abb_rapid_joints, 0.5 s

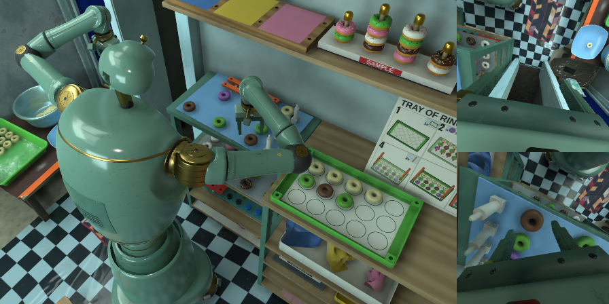R joints 85 47 -66 118 131 -131 79, 464 -207 72, 0 0 -100, -59 81 0, 68. L joints 141 84 -109 117 148 -130 80, 407 420 169, 0 0 -100, 1 100 0, 110. Torso joints 218. Base. Camera -355 -700 1105, 51 38 -77, 56 -83 -3
T_ROB_R: MoveAbsJ [85.0,47.5,-66.4,117.9,130.7,-131.2,78.8], vmax, fine, tool0;
T_ROB_R: g_MoveTo 68.5;
T_ROB_L: MoveAbsJ [140.5,84.2,-109.5,116.7,148.5,-130.3,80.0], vmax, fine, tool0;
T_ROB_L: g_MoveTo 110.0;
Set_torso [218.4];
Set_base [0.0,0.0,0.0];

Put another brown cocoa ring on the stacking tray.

T_ROB_R: MoveAbsJ [81.9,47.6,-65.8,118.0,127.1,-129.8,77.1], vmax, fine, tool0;
T_ROB_L: MoveAbsJ [140.5,84.2,-109.5,116.6,148.4,-130.3,80.0], vmax, fine, tool0;
Set_base [0.2,0.3,0.0];
